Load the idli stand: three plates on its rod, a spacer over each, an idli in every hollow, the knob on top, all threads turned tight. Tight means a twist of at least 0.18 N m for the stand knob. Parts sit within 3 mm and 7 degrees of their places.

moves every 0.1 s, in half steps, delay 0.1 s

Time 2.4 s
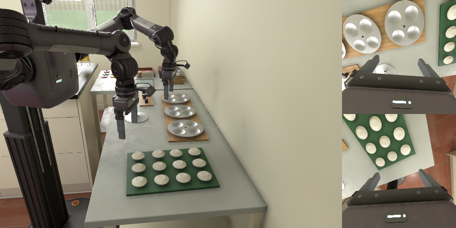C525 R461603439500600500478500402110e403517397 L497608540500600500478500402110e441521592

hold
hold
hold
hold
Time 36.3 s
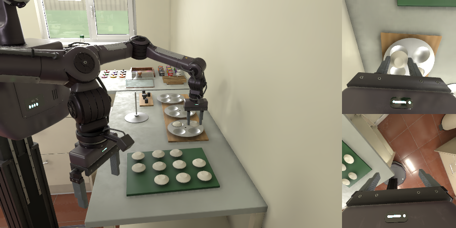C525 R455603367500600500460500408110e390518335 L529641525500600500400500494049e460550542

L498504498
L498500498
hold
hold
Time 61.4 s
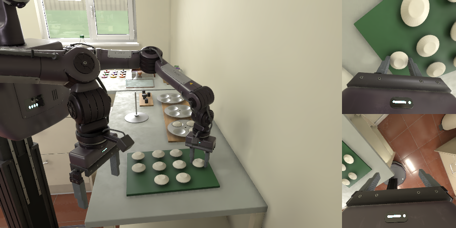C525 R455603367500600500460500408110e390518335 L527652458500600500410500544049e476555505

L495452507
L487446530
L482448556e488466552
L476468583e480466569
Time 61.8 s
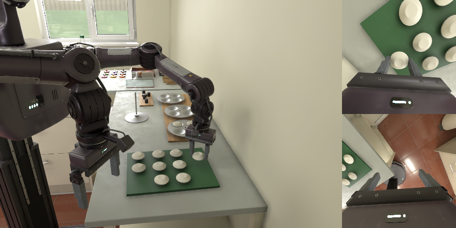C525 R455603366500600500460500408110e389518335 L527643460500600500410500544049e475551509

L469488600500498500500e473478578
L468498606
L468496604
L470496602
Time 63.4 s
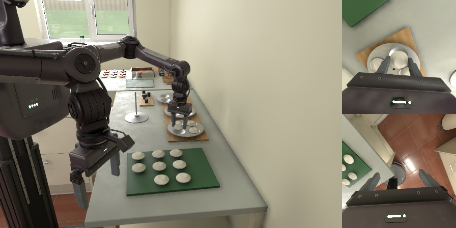C525 R456603367499600500460500408110e390518335 L510644523500600500410500543049e447552555

hold
L498498498
L498502498
L498508498
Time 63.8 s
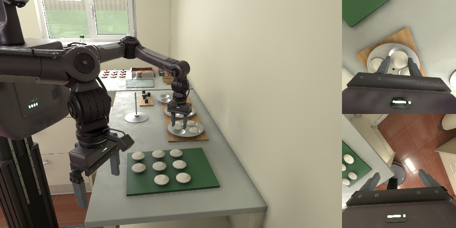C525 R455603367500600500460500408110e390518335 L509644523500600500410500543049e446552555

L500516498
L500522498
L498518498
L496510498500500500514
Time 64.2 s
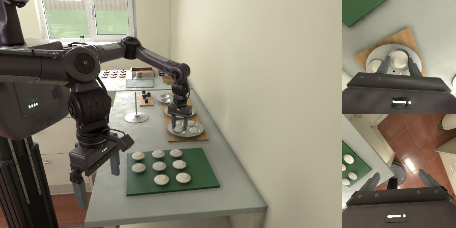C525 R455603367500600500460500408110e390518335 L510648523500600500410500543049e448552554

hold
hold
hold
L498498500
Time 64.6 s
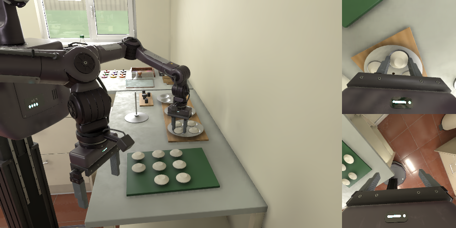C525 R455603367500600500460500408110e390518335 L510649523500600500410500543049e448552554

hold
hold
L498494498
L498486498
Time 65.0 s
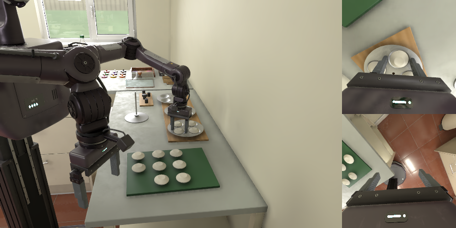C525 R456603367500600500460500408110e390518335 L510649523500600500410500543063e448552554

L498470498
L497456492
L496454466
L497462438
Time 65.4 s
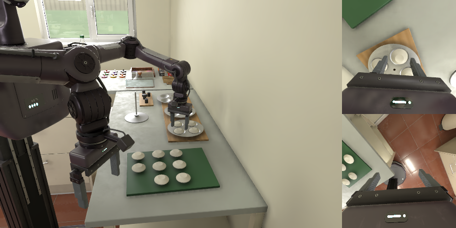C525 R455603367500600500460500408110e390518335 L510643522500600500410500543063e447552555

L498478414502502500500e542478461
L500494399e551480452
L500498395500502500500e552486446
L496502396
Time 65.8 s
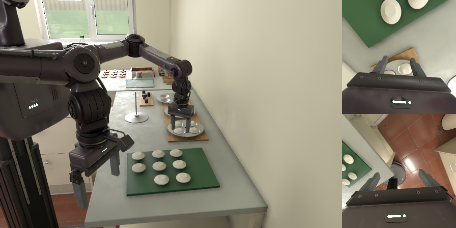C525 R456603366500600500460500408110e390519335 L510639502500600500410500544063e454548548

L496500398500502500500
L496500398500504500503
L498500396
L498500398
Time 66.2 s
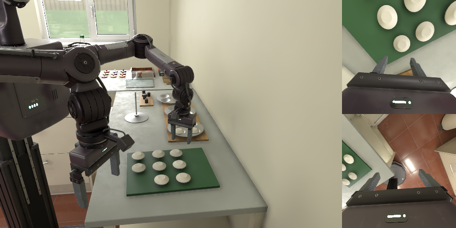C525 R455603367500600500460500408110e390518335 L510640480500600501411500546063e464547535

L498498398498502500500e537494419
L498500398
L498500398500502498500
L496500398500502498500
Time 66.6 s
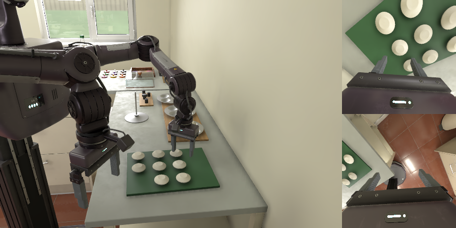C525 R455603367500600500460500408110e390518335 L510640457500600500412500547066e472546518

L497502404500502500500
L498506414500502500500
L499518442
L499526470
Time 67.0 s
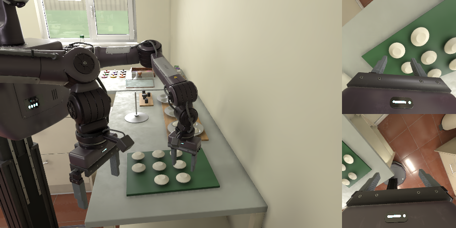C525 R455603366500600500460500408110e390518335 L510641437500600501412499548066e476548500

L499522492
L498512502
hold
hold
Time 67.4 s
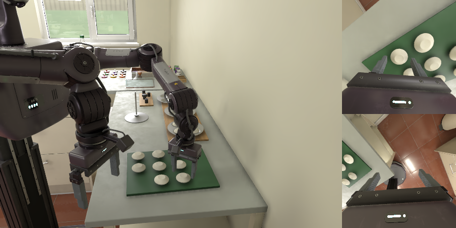C525 R455603367500600500460500408110e390518335 L510646435500600501412500548066e476551495

hold
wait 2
L498500502
L498500504
hold
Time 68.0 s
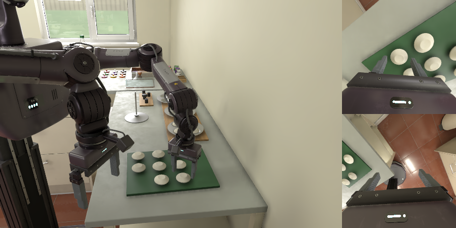C525 R455603366500600500460500408110e390518335 L510646435500600500412500548066e476551495

hold
hold
L498502500
L498508500
L496520502
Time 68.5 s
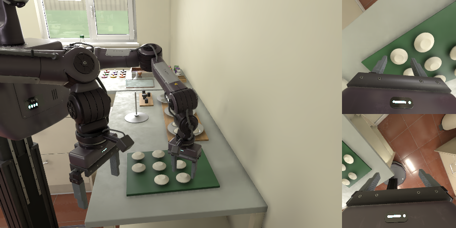C525 R455603366500600500460500408110e390518335 L510646435500600500412500548066e476551496

L496528502e501512488
L498522502e501510488
L500510500e501508490
Le501504492
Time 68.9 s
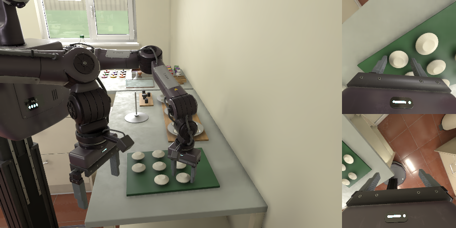C525 R455603366500600500460500408110e390518335 L510651435500600500412500548066e477553495

hold
hold
L498498502500500500483
hold
hold
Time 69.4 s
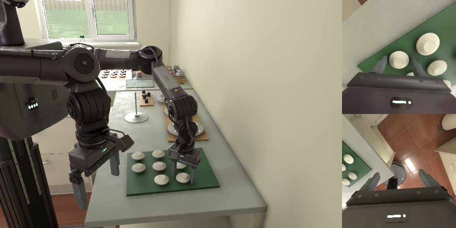C525 R455603366500600500460500408110e390518335 L510652435500600500412500548066e477553494

hold
L496500500
hold
hold
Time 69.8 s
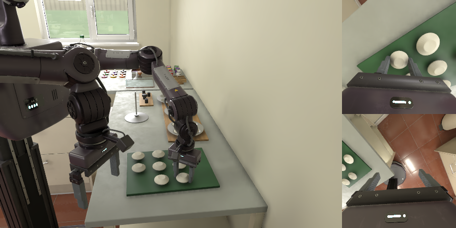C525 R455603366500600500460500408110e390518335 L510652435500600500412500548049e477553494

hold
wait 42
L498496502
L498494502
L498486500
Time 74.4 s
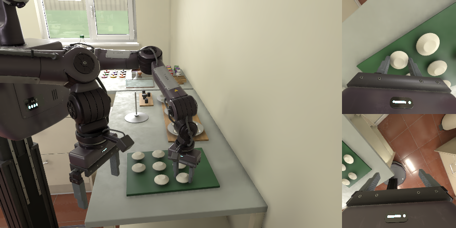C525 R455603366500600500460500408110e390518335 L510652435500600500412500548049e477553494

L498468502
L497450508
L496446535500496500500
L496452565500490500500e493460557
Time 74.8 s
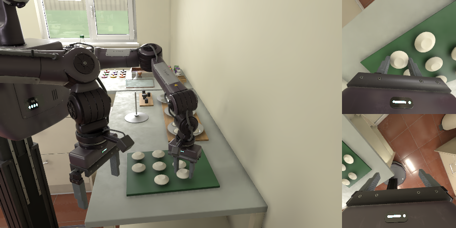C525 R455603366500600500460500408110e390518335 L510646436500600500412500548049e476550496

L495470591500484500500e487464576
L494488607500482500500e482484587
L493498612500482500500
L495498609500482500500
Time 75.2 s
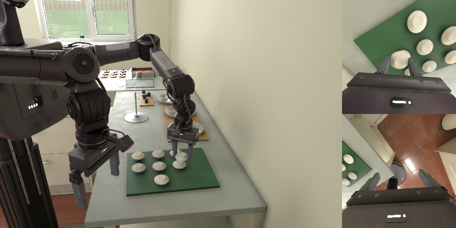C525 R455603366500600500460500408110e390518335 L510639454500600500408500538049e473544513

L493500610500482502500
L493498610500482500500
L492496608500482500500
L492496608502482500500e457506563
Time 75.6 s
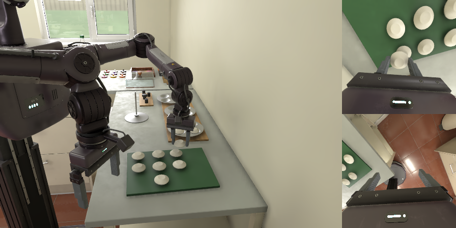C525 R456603367500600500460500408110e390518335 L509639478500600500403500525049e465545533

L492498608502482500500e456506555
L494496607500482500500e452514556
L495496609500480500500e451514550
L495498609500480500500e453516544
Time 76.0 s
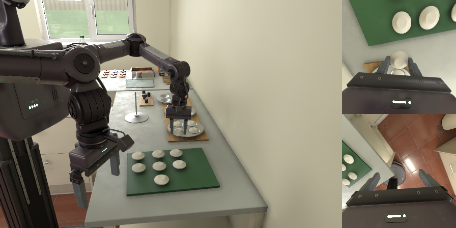C525 R455603367500600500460500408110e390518335 L508639502500600500401500512049e454548548

L492498608502482500500
L492496606502482500500
L492494608502482500500
L492496608500482500500
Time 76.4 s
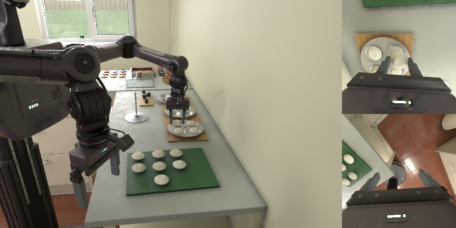C525 R455603367500600500460500408110e390518335 L507638526500600500400500497049e443552558

L494496607500482500500
L492496608502482500500
L494496607502482500500
L492498608502482500500
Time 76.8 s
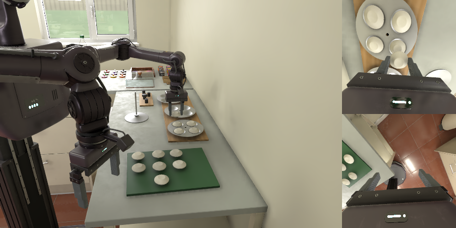C525 R455603367500600500460500408110e390519335 L506638550500600500401500484049e435556562

L494500601502482500500
L495504591500484500500
L496516565500490500500
L496528535502494500500
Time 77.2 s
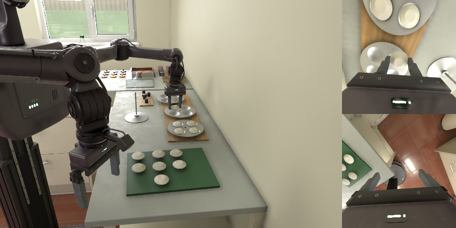C525 R455603367500600500460500408110e390519335 L505639572500600499404499471049e434556563

L497524512
L498512500
L496504498
hold
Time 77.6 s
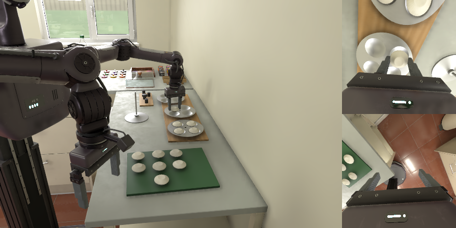C525 R456603367500600500460500408110e390519335 L505644577499600500405499468049e435556562

hold
L498496498
hold
hold
L498496496
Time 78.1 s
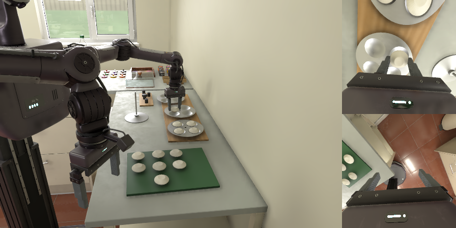C525 R456603367500600500460500408110e390519335 L505644577500600500405500468049e435556562

L497496494
hold
hold
hold
L496502500
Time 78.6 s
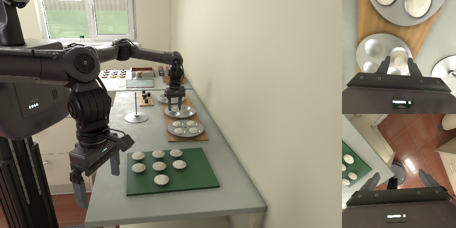C525 R455603367500600500460500408110e390519335 L505644577500600500405500468049e435556562

L496506502
L496514502
L496522502
L498518500
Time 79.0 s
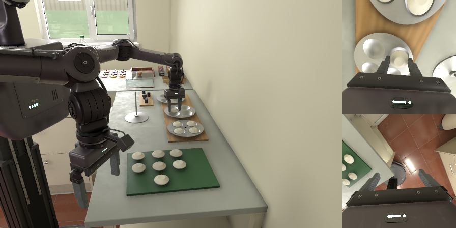C525 R455603367500600500460500408110e390519335 L505647577500600500405500468049e435556562

L498510500500500498514
hold
hold
hold
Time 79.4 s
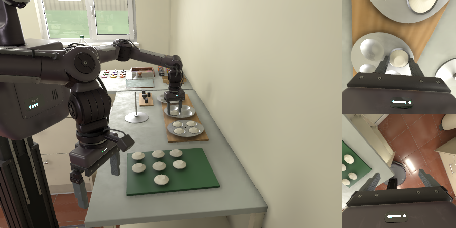C525 R456603367500600500460500408110e390519335 L505649578500600500405500468062e436556562

hold
L498494498
L498486498
L497466494
L494452487500502500500
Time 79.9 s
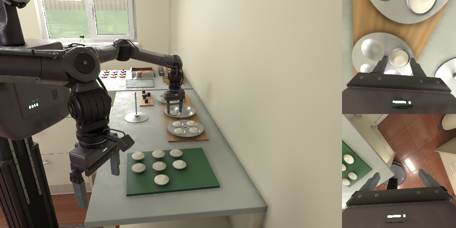C525 R456603367500600500460500408110e390519335 L505648578500600500405500468063e436556562

L491454457500506500500
L489466425500512500500
L488482401500514500500
L487494391500516500500
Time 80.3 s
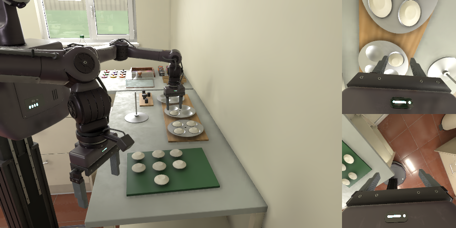C525 R455603367500600500460500408110e390519335 L504639569500600500404500473063e431557564

L485500389500516502500
L485500391500516502500
L485500389500518500500
L485500389498518500500
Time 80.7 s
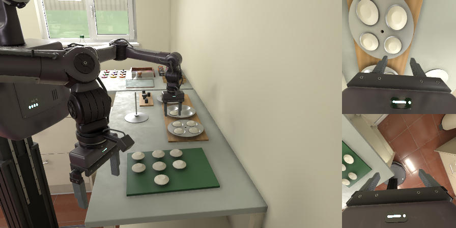C525 R456603367500600500460500408110e390519335 L501639545500600501401500485063e432556564

L487498389498516500500
L487498389498516500500
L487500389500516500500e551480468
L485500391500516500500e556478461
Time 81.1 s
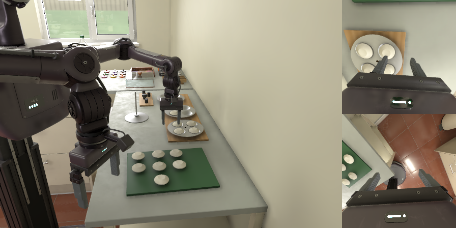C525 R455603367500600500460500408110e390519335 L499639521500600500400500498063e439555560

L487498391498518500500e557478457
L485500391498518500503e560482449
L487498391500516500500e563482440
L485498389500516500500e564484430
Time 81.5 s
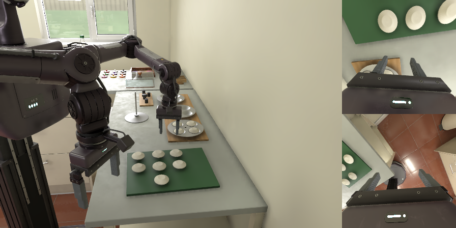C525 R455603367500600500460500408110e390518335 L496640497500600500401500511063e452550551

L487498389498516500500e560488427
L487500391498516500500e555492423
L487500391500516498500e552490413
L485500391500518498500
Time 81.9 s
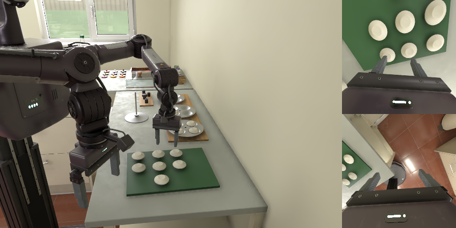C525 R456603367500600500460500408110e390518335 L494640472500600500403500523066e464547535

L485498391500518500500e541486401
L487498391498516500500e534482391
L487500393498516500500e524486398
L487504403500514500500
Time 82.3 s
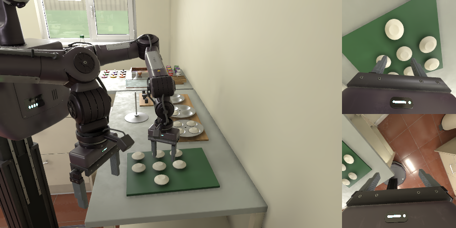C525 R455603367500600500460500408110e390518335 L491640448500600500406500535066e473544514

L490516431500510500500
L493526461498506500500
L496524486
L500514500
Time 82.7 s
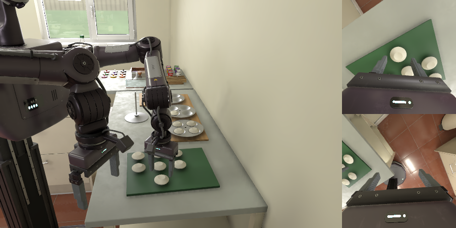C525 R455603366500600500460500408110e390518335 L490644432499600500410499543066e476545499

L500506504500500498500
hold
hold
hold
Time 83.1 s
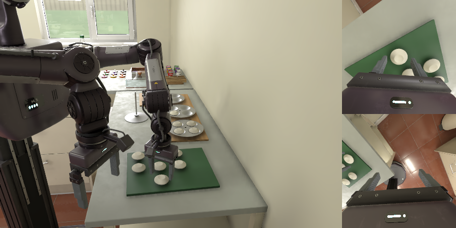C525 R455603367500600500460500408110e390518335 L490646432500600500410500543066e476546498

hold
L498500502
L498500504
hold
hold
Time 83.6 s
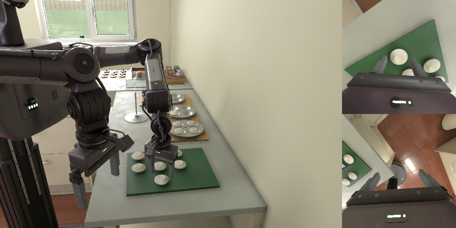C525 R455603366500600500460500408110e390518335 L490646432500600500410500543066e476547498

hold
L498502502
L496508502
L496520502
L498526500
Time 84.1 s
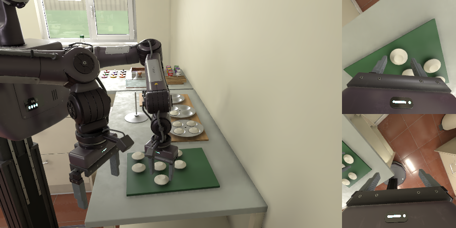C525 R455603366500600500460500408110e390518335 L490647432500600500410500543066e476547498

L498522500
L498512502
L498504502
hold
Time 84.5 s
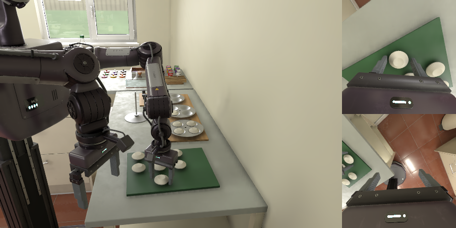C525 R455603366500600500460500408110e390518335 L490652432500600500410500543066e476550498

L498498500500500500483
hold
hold
hold
L498500500500500500497
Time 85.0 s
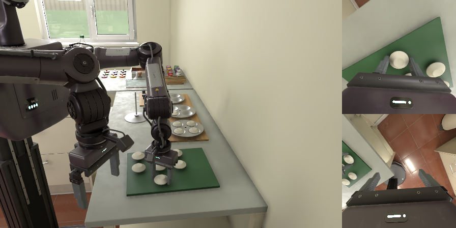C525 R455603366500600500460500408110e390518335 L490652432500600500410500543049e476550497

hold
L498498502
L498494502
L498486502
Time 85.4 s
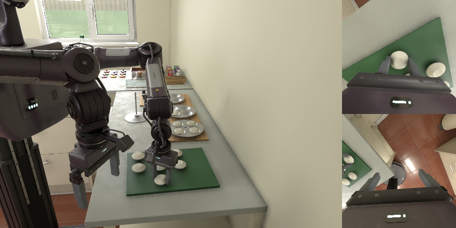C525 R455603366500600500460500408110e390518335 L490652432500600500410500543047e476550497

L498468502
L499452508500500500503
L500446532500496500500
L501452562500490500500e491474557
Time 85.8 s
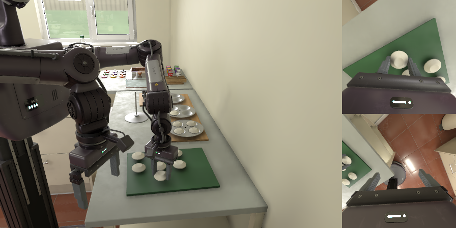C525 R455603366500600500460500408110e390518335 L490646433500600500410500543047e476547499

L506470590500486500500e485480578
L509488608500484500497e478494589
L507498612500484500500e471504596
L505498610500484500500e466508587
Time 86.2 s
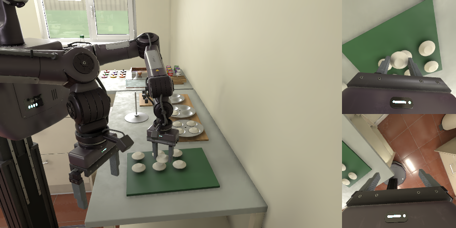C525 R455603366500600500460500408110e390518335 L491639451500600500406500534050e472543517

L507498608500484500496e460510585
L506498606500484500500e455512580
L507498608502482500503e452512572
L507498608502482500500e448514569
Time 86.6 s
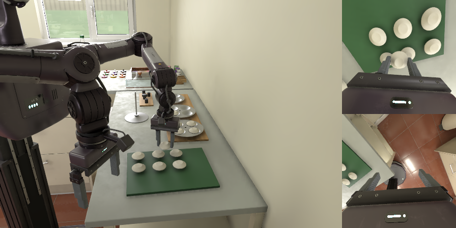C525 R455603367500600500460500408110e390518335 L493639474500600499402500522046e463545537

L506496606500484500500e443518565
L507498608500484500500e444520555
L507498608502484500500
L506496606502484500500
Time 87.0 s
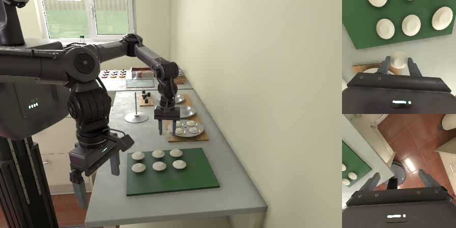C525 R455603367500600500460500408110e390518335 L495639498500600499400500509049e449549553

L506496606500484500500
L506496606500482500500
L506496602502484500500
L505498598502484500500
